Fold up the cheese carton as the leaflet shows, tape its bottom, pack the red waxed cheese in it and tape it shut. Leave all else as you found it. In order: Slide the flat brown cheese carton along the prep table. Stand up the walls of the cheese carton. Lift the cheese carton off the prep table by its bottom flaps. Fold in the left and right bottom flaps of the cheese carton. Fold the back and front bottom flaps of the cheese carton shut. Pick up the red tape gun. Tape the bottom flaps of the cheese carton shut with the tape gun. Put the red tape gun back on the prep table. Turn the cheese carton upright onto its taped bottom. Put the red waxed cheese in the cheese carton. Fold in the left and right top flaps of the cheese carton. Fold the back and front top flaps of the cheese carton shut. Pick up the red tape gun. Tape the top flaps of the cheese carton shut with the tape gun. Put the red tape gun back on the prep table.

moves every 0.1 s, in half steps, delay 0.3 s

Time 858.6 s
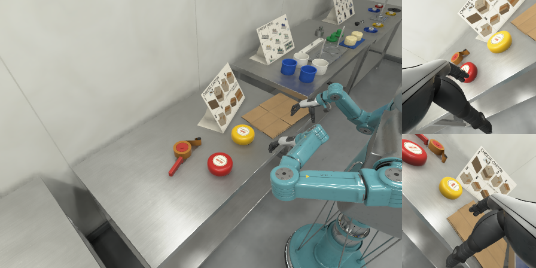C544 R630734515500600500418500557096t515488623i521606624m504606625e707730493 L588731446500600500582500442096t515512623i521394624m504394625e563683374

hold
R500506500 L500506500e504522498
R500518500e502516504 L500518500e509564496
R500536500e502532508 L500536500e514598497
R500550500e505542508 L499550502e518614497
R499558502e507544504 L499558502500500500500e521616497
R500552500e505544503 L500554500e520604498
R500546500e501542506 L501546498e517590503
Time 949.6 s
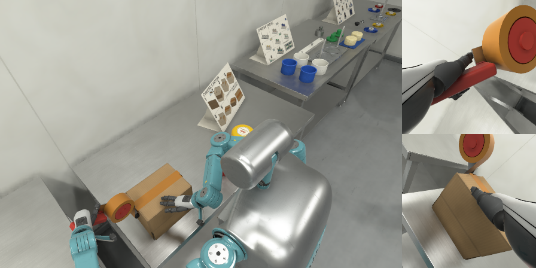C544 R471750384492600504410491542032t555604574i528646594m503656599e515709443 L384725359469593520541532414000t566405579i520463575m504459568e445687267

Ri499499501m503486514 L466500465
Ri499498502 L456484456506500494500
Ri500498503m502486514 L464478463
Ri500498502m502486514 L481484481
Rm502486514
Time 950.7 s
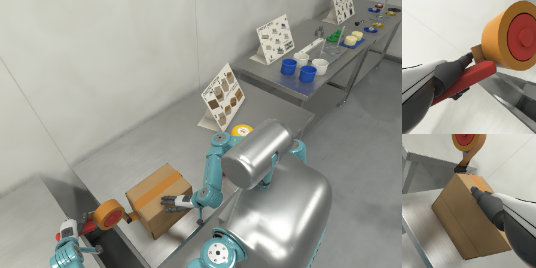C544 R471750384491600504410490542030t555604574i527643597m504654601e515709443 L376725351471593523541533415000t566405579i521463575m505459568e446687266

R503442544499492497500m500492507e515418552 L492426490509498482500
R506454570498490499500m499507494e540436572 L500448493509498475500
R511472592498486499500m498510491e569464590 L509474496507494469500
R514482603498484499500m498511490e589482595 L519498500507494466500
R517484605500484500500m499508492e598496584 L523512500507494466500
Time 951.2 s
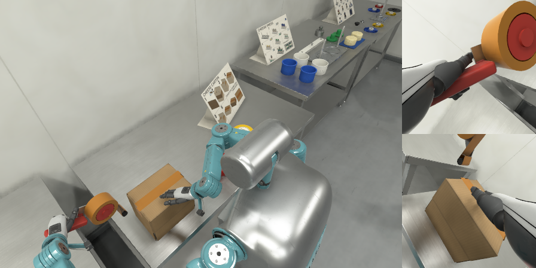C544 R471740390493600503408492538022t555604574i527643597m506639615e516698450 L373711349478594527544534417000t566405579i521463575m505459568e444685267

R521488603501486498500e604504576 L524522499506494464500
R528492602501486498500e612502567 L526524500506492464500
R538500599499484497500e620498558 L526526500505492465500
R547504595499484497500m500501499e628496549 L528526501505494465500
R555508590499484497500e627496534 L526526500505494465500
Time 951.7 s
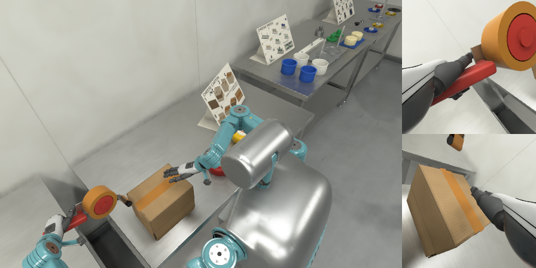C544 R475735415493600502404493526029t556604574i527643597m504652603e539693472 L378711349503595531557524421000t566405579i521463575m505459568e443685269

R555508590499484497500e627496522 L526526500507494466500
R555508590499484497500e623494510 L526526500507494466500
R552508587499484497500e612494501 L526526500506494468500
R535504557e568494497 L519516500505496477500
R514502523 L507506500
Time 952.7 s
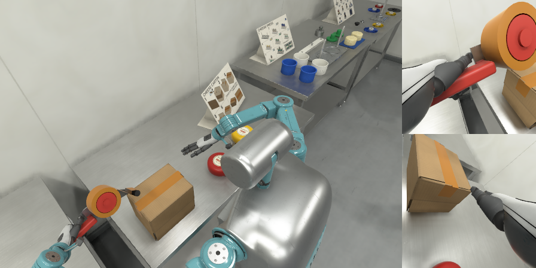C544 R494737452496600500400496504030t556604574i527643597m504654602e587691484 L390722349540583538569500428000t565404579i521463575m505459568e443687269

Rt511493503i499499502m500499501
Rt529467515i497495505m500494504
Rt525433531i496490508m500488505
Rt494405538i496491506m500484504
Rt448396524i497492505m500486502
Rt435421504
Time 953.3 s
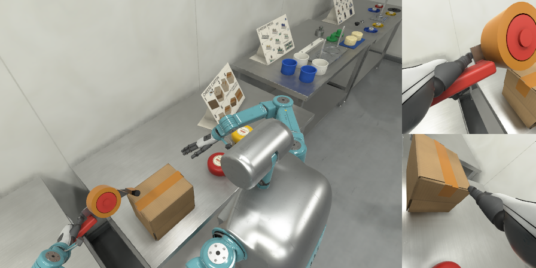C544 R494737452496600500400496504036t567596578i526642599m504652603e587691484 L390722349540583538569500428000t565404579i521463575m505459568e443687269

Rt451456493m500494500
Rt476480490
Rt494492493
Rt496496496
R500498500501500503500t499502501i500496503m500497502 L506498506501500498500
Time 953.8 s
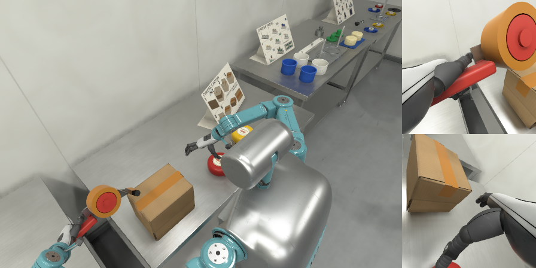C544 R494737452496600500400496504096t523471613i521630607m504632608e586691484 L390722349540583538569500428000t565404579i521463575m505459568e443687269

R493482500502510508500t499504504i500494505m500495504 L534500540495498492500
R486466500502520515500i500494505 L565502578491496485500e487490518
R481456500503524518500t500504503i500495504m500496504 L583502598486496482500e476484535
R480456502505524519500t500503503i500496503m500496504 L586502600486496482500
R480456502505524519500t500503502 L584502599488496481500
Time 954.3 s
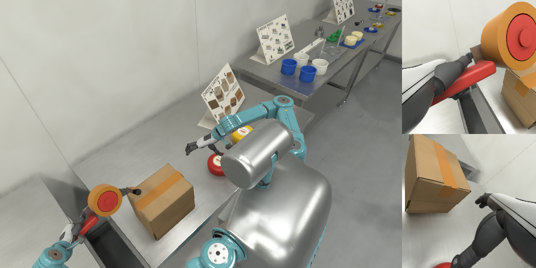C544 R494736452494600501400494507096t515466609i521627609m504628610e587691484 L393722352542583537570497428000t565404579i521463575m505459568e443687269

R481456500503524521500t500501501i500499500m499500500 L583502598488496481500
R481456500503524521500t500504502i500495503m500498501 L584502599487496480500
R481458500505524519500t500500499i500500501m500499500 L584504599487496480500e470480583
R479458499503524518500t500502501i500499501m500498501 L584504599488494481500
R480458497503524518500t500499499i500502498m500500501 L583502598490494482500
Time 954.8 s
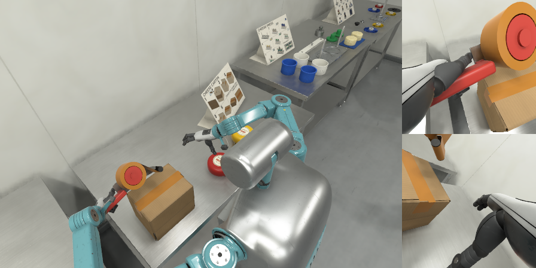C544 R488724453477597507407476527096t515471613i521621614m504623615e583690484 L415723378553580527570476433000t565404579i521463575m505459568e436683282

R481458500505524519500i500501499m500501500 L585504595490496482500
R481458500505524519500e454490498 L587504594491496485500e495486603
R479458499505524519500e449486494 L591506592495498490500e502484603
R479458499505526519500e446486492 L592506590498498492500
R479458499505526519500 L596508585
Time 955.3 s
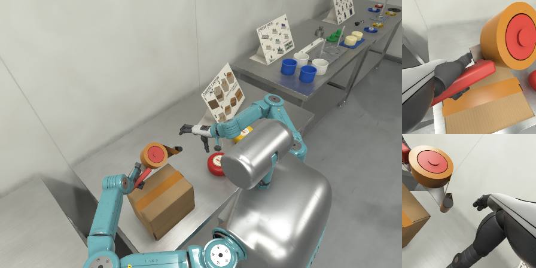C544 R482713453463592516421460546096t515472613i521621614m504622616e573689484 L438725404565573518567455440000t564403579i521463575m505459568e429679307

R479464499503522518500 L589510576
R476500504503514511500 L558506547
R474538512 L522500518
R474550512 L499498502
R479540511
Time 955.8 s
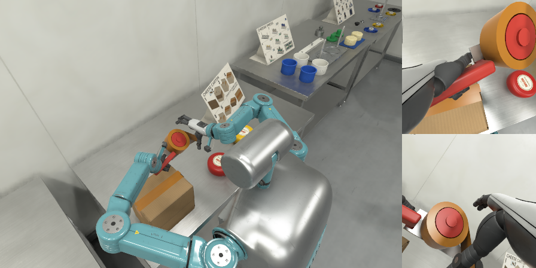C544 R476702453453584528440446560096t515471613i521621614m504623615e560686482 L462727426570570515564448444000t564403579i521463575m505459568e432676333

R490522508
R498508503
hold
hold
hold
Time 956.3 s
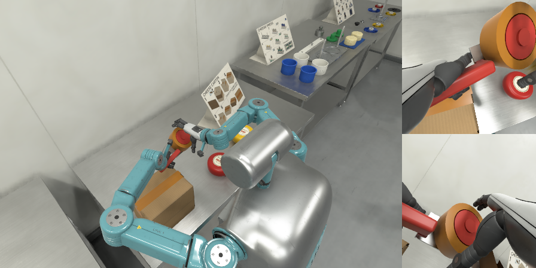C544 R471710456452583530443445561096t515471613i521621614m504623615e558692481 L465728429570570516564449443000t564403579i521463575m505459568e432676335

R498508503497498501500i500498502m500497502
R497514508493498500500t500502502i500495504m500495504
R499512506i500495504m500495504e510498504
R499504502i500494504m500495504
Rt500502501i500497501m500494503
Rt500503502i500499500m500494503
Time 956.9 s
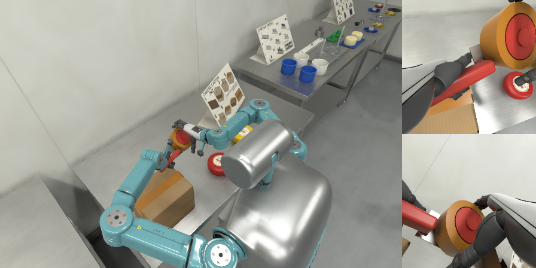C544 R470712457452584527442447562096t515472614i521618617m504619618e559693481 L465728429570570516564449443000t564403579i521463575m505459568e432676335

Rt500505502m500494503
Rt500505503m500495503
Rt500505503m500496503
Rm500495502
Rt500503502m500500499
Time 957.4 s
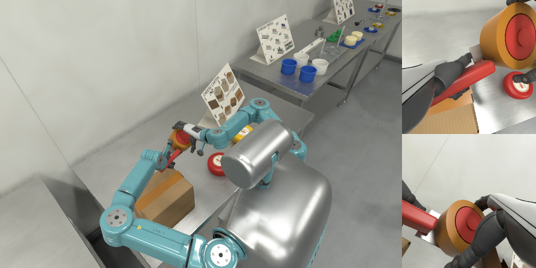C544 R470712457452583527442447562096t515477617i521616618m504611623e559692481 L465728429570570516564449443000t564403579i521463575m505459568e432676335

Rt500503502m500501499
Rt500505503 L500496500504500500500
Rt500506503
Rt500507503
Rt500510503i500495502m500496501 L498498499
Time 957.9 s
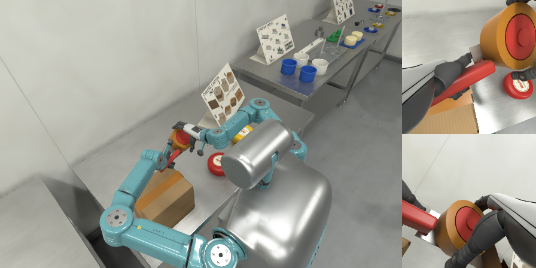C544 R470712457452584527442447562096t515482621i521616618m504610623e559692481 L465728429570570516564449443000t564403579i521463575m505459568e432676335

Rt501526505i499484506m500489502
Rt501542503i499474507m500483502
Rt501544502i499473507m500482502
Ri499474506m500482501
Rt501538501m500481501
L500500500502500501500i501499496m501498497
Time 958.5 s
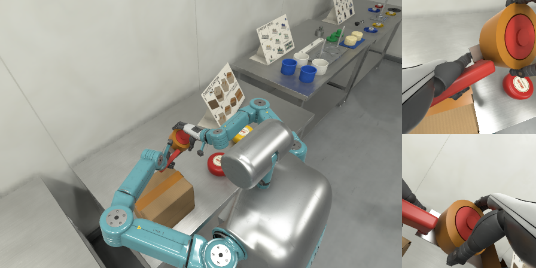C544 R470712457452583527442447562096t515494624i521612619m504608624e559692481 L465728429570570516565449443000t563403579i521462575m505459568e432676335

Rm501482501 Li501489514m500492519
L500498500i502468527m500471537
Li502463527m500462539
Li502466516m500468524
Lt502502500i501482505m500482509
L503500499500500500500t503502500m500490502
hold
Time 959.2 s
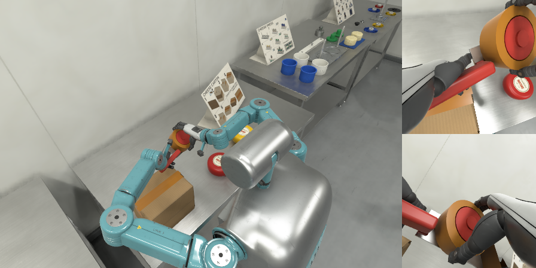C544 R470713457452584527442447562096t514494624i521611619m504608624e560692481 L465728429569570516565449443000t562403580i522437600m505438603e432676335

Lt504502501
hold
L500500500t504503501
Rt504540501i498476505
Lt504503500
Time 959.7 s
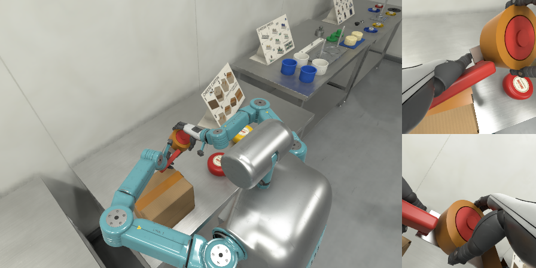C544 R470713457452584526442447562096t514492623i522612619m504608624e560692481 L465728429570570516565449444000t563403580i523420605m505416611e432676335

hold
hold
L503500499
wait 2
L492500505
L475498510
L455492512
Ri498475506m501480502 L440482510t501500501
L429476501t499499500
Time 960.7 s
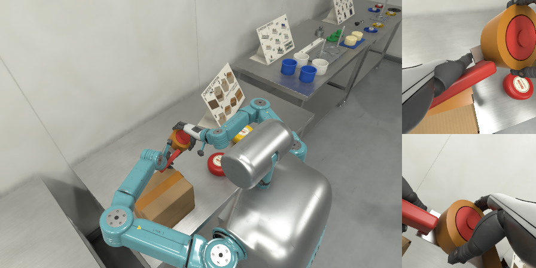C544 R470713457452584527442447562096t515493624i521612619m504609624e560692481 L464728429570570516565449444000t564405579i523420605m505416611e432676335

L422474485t497498500e495496481
L420476467e492494467
L418476454e491494457
Rt500538501m502480501 L436484458e492500467
L467492477
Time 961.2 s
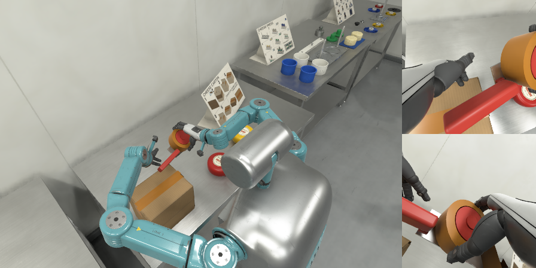C544 R470713457452584527442447562096t517493624i521612619m503609624e559692481 L449723430570570516564449443000t566405580i523420605m505416611e432677334

hold
hold
hold
R492508540494498487500t499538501i499474506
R483518584487496475500
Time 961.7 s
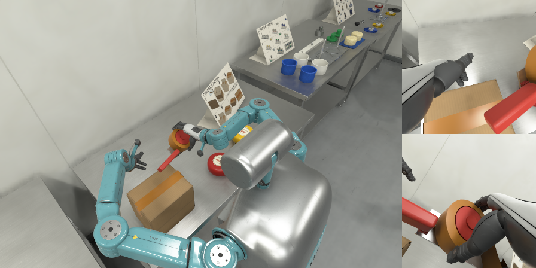C544 R470713457452584527442447562096t517493624i521612619m503609624e559692481 L436720422569570516565449443000t564404580i523420605m505416611e430677328

R482520609483494471500
R481520606484492469500
R481518603484494469500
R481518603483494471500e489480498
R480522605483494471500e471480494
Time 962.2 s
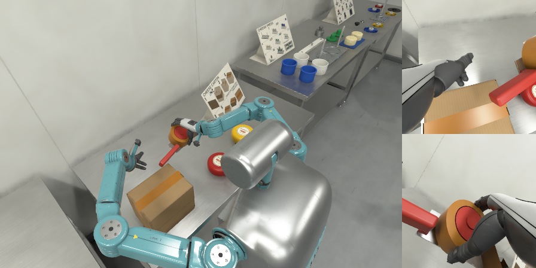C544 R468717471464591519434461564096t516493624i521612619m504609624e565691483 L436720422569570516565449443000t564404580i523420605m505416611e430677328

R482528602486494473500t499537501m502480501
R484550579489494477500
R487574558492496483500
R493594534496498491500
R497602517498500496500
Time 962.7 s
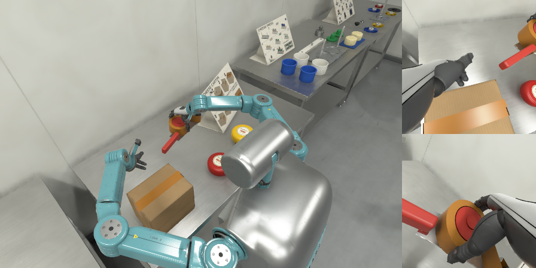C544 R464724497491600504423490563096t516493624i521612619m504609624e560687482 L436720422569570516565449443000t564404580i523420605m505416611e430677328

R499604506
R499602502e495540492
R500600500e495538492
R501594498
R501588498
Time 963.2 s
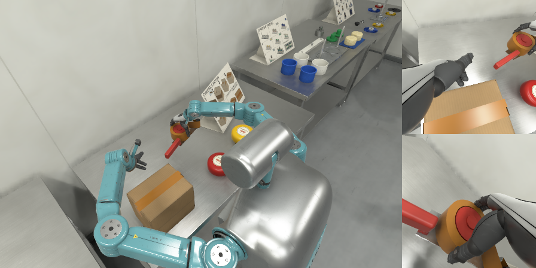C544 R462748506500600499422501562096t515493624i521612619m504609624e553697479 L436720422569570516565449443000t564404580i523420605m505416611e430677328

R500578500
R500564500
R499550497
R500538500t499537502m502479502
R501530498
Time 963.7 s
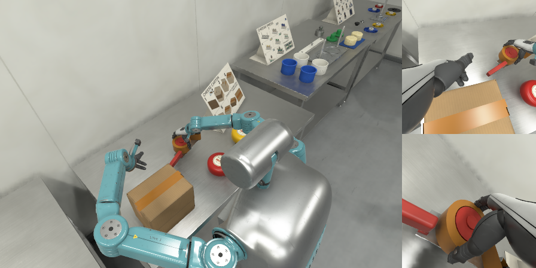C544 R462773506500600499422500562096t515493624i521612619m504609624e551708476 L436720422569570516565449443000t564404580i523420605m505416611e430677328

R500514500
hold
hold
hold
hold
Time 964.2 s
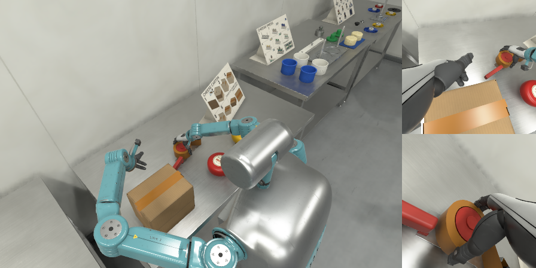C544 R462783506500600500422500562096t514491623i522611619m504608624e549713473 L436720422569570516565449443000t564404580i523420605m505416611e430677328

R502498501500500500500
R502496501
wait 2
Rt501538502i497475505
hold
Rt501529503i497481505m502485501
R500500500t500509502i499494502m501495501
Rt500499500i500501500m500501500
R501502498i500501499m500501499
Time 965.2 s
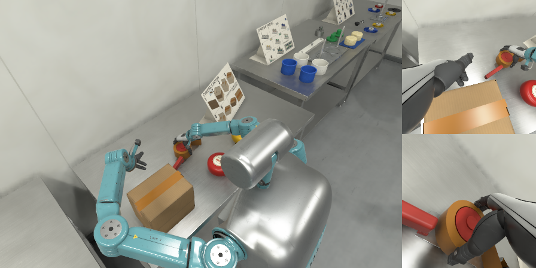C544 R462782506500600500422500562096t514491623i521611619m504608625e549713473 L436720422569570516565449443000t564404580i523420605m505416611e430677328

Rt499499500i500501499m500502499
Ri500501498m500502498
Rt500496499i500506496m500505496
Rt501488494i500515489m500510492
R500496500t506479486m500514490 L498500499
R500468500t501482488i500509494 L493498489496494491500
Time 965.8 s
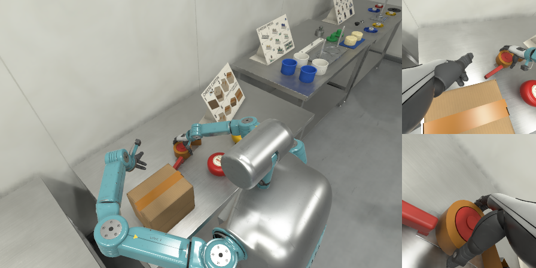C544 R462783506500600500422500562096t514487622i522614617m504611623e549713473 L436720422569570516565449443000t564404580i523420605m505416611e430677328

R500436500t497492493m500505496e513464517 L487496475494490482500
R500420496496502500500t497499498m500501499e513456520 L482494468493486477500
R501418487489506498500t499502501 L482494465493486477500
R505424473476514497500 L482496468493486477500
R506428459465522495500i500499501 L484496469493488477500
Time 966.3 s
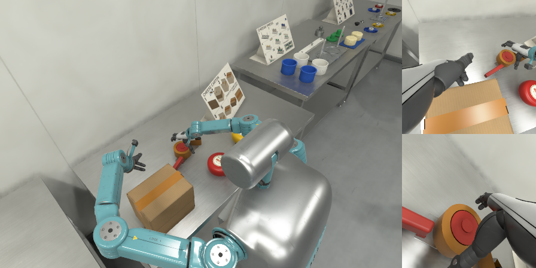C544 R462776506500600500422500562096t516467611i522629607m504625612e551709475 L435719420573566517563444447000t564404580i523420605m505416611e430678326

R509440451458526493500i500498502 L484496469491488476500
R510450450455528493500i500496503 L482496468491486476500
R508456449454528495500i500496503 L482496468493486477500
R510458450454528495500 L485496467493488477500
R511456448455528493500 L485496467493488477500
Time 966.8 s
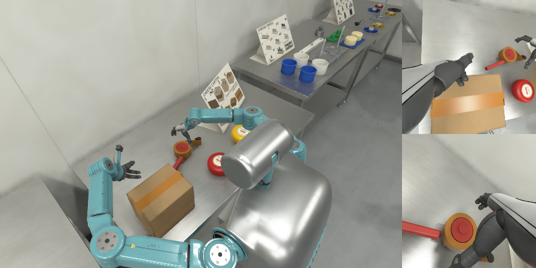C544 R464757497501597477432518571096t515469611i522628608m504625612e552701478 L431717412583551523556428458000t564404580i523420605m505416611e429680321

R511458448455526493500 L483496466493486477500
R509458447455526493500e508490503 L485496467493486477500
R511458448455528493500 L484496469493488477500
R512458446457528494500 L484496469493488477500
R514462447455528496500 L485496467493488477500
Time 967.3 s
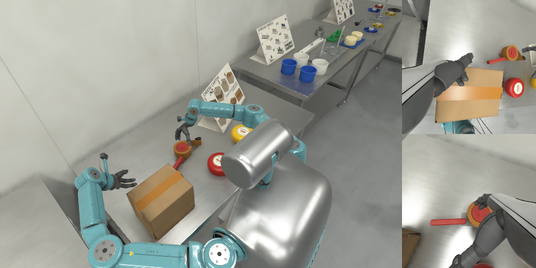C544 R466745482495580440452550572096t515469612i521624611m504625612e553698479 L427716403589534531543415469000t564404580i523420605m505416611e429683315

R512460446454526495500 L485496467493486477500
R513460445454526495500 L485496467491486476500
R511460444455528493500 L485496467493488477500
R513460445455528493500 L487496468493488477500e502502482
R514460443455526496500 L487496468493488477500e503500480
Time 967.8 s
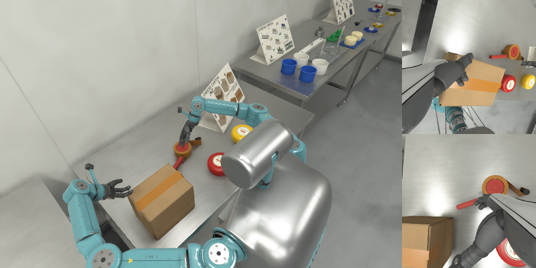C544 R469733467480551417472579555096t515469612i521624611m504625612e558699480 L423714395590517541528406479000t564404580i523420605m505416611e429685310

R514460443455526496500 L485496467493486477500
R513460442455528493500 L485496467493486477500
R513460442455528493500e543510503 L485496467493488477500
R514460440455528496500e543506503 L486494465493488477500
R513462445458524495500 L488496469493488477500
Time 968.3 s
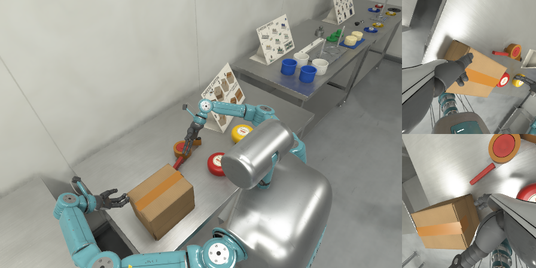C544 R472721452459517410487596524096t515469612i521624611m504625612e567702481 L419712387586501551509401488000t564404580i523420605m505416611e429686305

R509476463472516497500 L493498481495492485500
hold
L500500500
hold
hold
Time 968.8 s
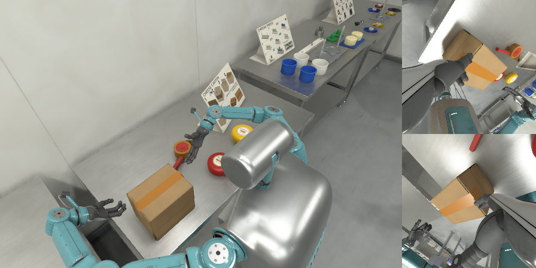C544 R474710438440489421494599491096t515469612i521624611m504625612e576704482 L415711380579489560491401493000t564404580i523420605m505416611e430688300

hold
hold
R499502502
hold
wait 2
Li500497502
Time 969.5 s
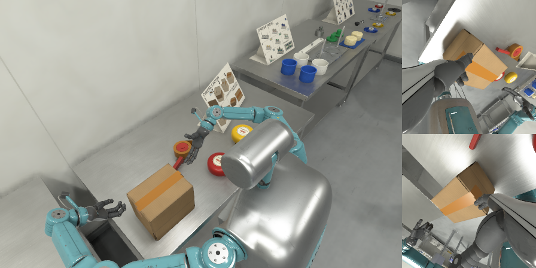C544 R474710438440488421493599490096t515469612i521624611m504625612e576705482 L415711380579489560491401494000t564404580i523420605m505416611e430688300

Lt501502501i502481508m500489506
Lt503504504i506456504m500464508
Lt505506504i509445491m501440496
Lt503506505i509457483m501443483
Lt502504503
Li503491491m500486487
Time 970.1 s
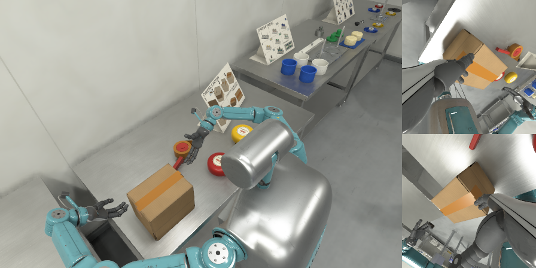C544 R474711438440488421493599490096t515469612i521624611m504625612e576705482 L415711380579489560491401493001t567407582i527388613m505393620e430688300

Lt500501501i501496495m500494493
hold
Lm500498498
Rt504502502i500501500
Rt527521509i503507496m501506500
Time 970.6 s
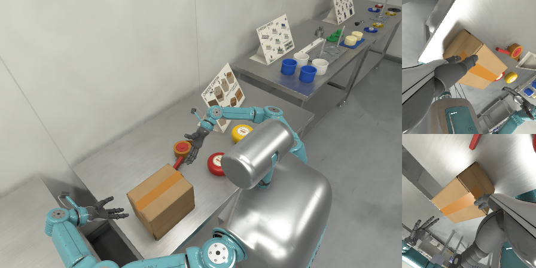C544 R474711438440488421493599490096t515469612i521624611m504625612e576705482 L415711380579489560491401493048t569412586i535354594m506344598e430688300

Rt553554504i508515489m501517497
Rt557587487i511517486m501523492
Rt533595468i510514486m501524486
Rt505570470i506508491
Rt491536483
Rt492514494
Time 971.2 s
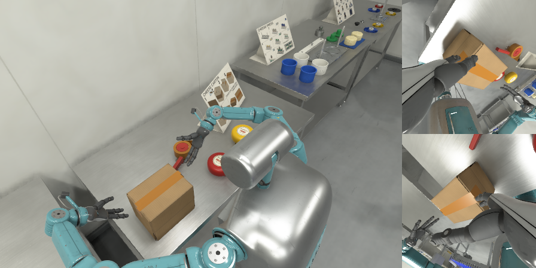C544 R474711438440488421493599490096t566515617i529638602m505642609e576705482 L415711380579489560491401493049t568412586i535354593m506343597e430688300

Rt494507498
Re498512496
R499500497t498503498e492532490
Re486548484
Rt500500499e484556481
